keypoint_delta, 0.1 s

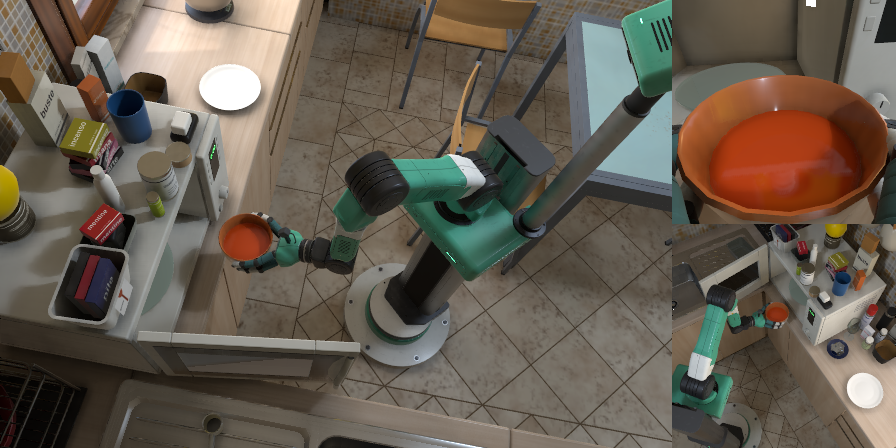R -105 1229 582, -93 29 23, 25 0 97, 126, tips 18 -73 145, 18 70 146, -18 65 148, -18 -64 148. Camera 1368, 9 88 46, 100 -10 0

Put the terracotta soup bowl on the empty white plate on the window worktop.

R520497536497501546520499508t500517505i500465506m500459502r500542501
